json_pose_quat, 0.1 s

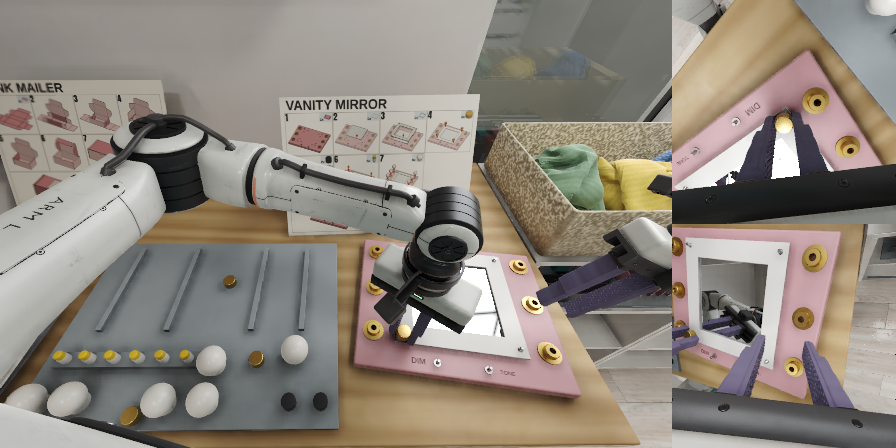R 456 -282 90, -5 40 -91, 9 -91 -41, 50. L 371 -45 44, 0 0 -100, 38 93 0, 23. Base. Camera 148 19 516, 67 16 -73, 23 -97 0
{"right": {"position": [0.456, -0.282, 0.090], "rotation": [0.208, -0.977, -0.050, 0.014], "gripper": 0.050}, "left": {"position": [0.371, -0.045, 0.044], "rotation": [0.002, 0.192, 0.981, 0.000], "gripper": 0.023}, "base": [0.000, 0.000, 0.000]}

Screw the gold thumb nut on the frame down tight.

{"left": {"position": [0.370, -0.045, 0.044], "rotation": [0.002, 0.411, 0.911, 0.000], "gripper": 0.020}}
